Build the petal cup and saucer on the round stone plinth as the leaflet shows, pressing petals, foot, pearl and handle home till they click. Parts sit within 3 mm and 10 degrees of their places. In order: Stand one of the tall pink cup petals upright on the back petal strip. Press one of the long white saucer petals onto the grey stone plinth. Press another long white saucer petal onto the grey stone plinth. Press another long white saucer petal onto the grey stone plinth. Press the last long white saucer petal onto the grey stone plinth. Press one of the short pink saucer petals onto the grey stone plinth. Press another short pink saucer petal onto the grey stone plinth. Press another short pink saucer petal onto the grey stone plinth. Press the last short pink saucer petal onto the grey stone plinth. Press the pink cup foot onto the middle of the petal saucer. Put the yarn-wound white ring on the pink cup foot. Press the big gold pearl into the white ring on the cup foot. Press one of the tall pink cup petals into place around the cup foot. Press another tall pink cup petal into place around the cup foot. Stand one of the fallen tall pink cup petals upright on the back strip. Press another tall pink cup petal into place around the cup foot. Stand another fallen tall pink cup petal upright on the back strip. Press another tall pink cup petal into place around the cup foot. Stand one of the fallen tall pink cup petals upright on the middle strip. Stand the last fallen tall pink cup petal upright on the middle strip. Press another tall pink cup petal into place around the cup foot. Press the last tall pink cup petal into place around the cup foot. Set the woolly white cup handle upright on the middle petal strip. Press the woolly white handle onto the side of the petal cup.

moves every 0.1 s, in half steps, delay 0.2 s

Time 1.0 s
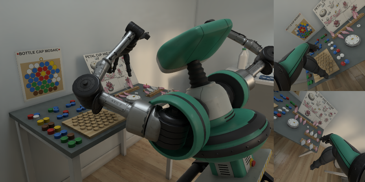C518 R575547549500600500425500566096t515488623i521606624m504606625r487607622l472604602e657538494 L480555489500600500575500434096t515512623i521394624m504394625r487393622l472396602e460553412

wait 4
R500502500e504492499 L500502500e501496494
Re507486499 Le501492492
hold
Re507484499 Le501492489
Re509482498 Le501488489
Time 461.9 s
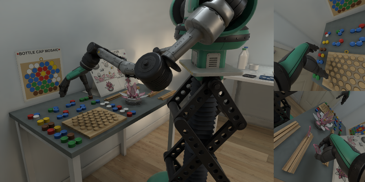C518 R524595595503600495443498418012t514527624i515566626m506543572r490541563l479539557e598518582 L433575467501600500600499500096t515512623i521394624m504394625r487393622l472396602e513533403

R528498477469498453500e440488534
R526502478473498458500
R526508481479498468500
R523514484486500480500
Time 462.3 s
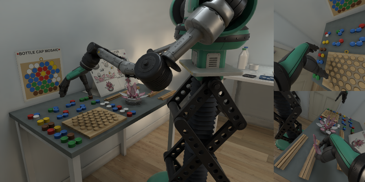C518 R530594589535589473444497417012t514527624i515566626m506543572r490541563l479539557e586515588 L433575467501600500600499500096t515512623i521394624m504394625r487393622l472396602e513533403

R514522489
R506524495497500497500
R502518499
R500508500
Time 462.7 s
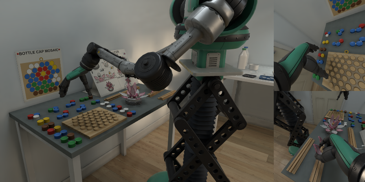C518 R534597586546582465444497417012t514527624i515566626m506543572r490541563l479539557e583518588 L433575467501600500600499500096t515512623i521394624m504394625r487393622l472396602e513533403

R500504500
hold
hold
hold
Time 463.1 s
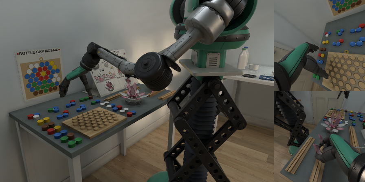C518 R534599586547581465444497417012t514527624i515566626m506543572r490541563l479539557e582519588 L433575467501600500600499500096t515512623i521394624m504394625r487393622l472396602e513533403

R499502498500504500500
R500504497502508499500t501503499
R502506499502508499500
R502506499
R500508500
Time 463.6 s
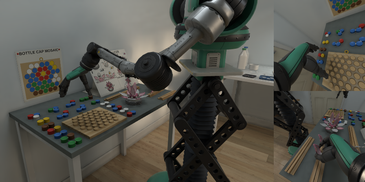C518 R534600586546581464441498420012t514527624i515566626m506543572r490541563l479539557e583519587 L433575467501600500600499500096t515512623i521394624m504394625r487393622l472396602e513533403

R500508500
R500508500
R500506500
hold
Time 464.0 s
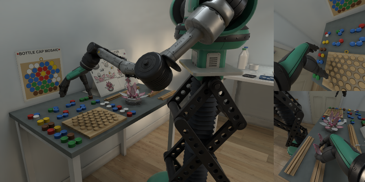C518 R534602586546581464440498420012t514527624i515566626m506543572r490541563l479539557e582520587 L433575467501600500600499500096t515512623i521394624m504394625r487393622l472396602e513533403

hold
R500500500
hold
hold
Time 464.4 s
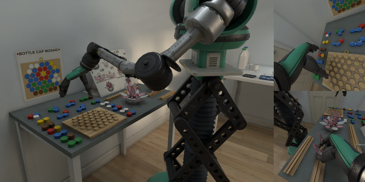C518 R534603586545581464440498420012t514527624i515566626m506543572r490541563l479539557e582520587 L433575467501600500600499500096t515512623i521394624m504394625r487393622l472396602e513533403

hold
R500500500
R500502500498500501500
R501506502
R501508502498500501500
R501508502
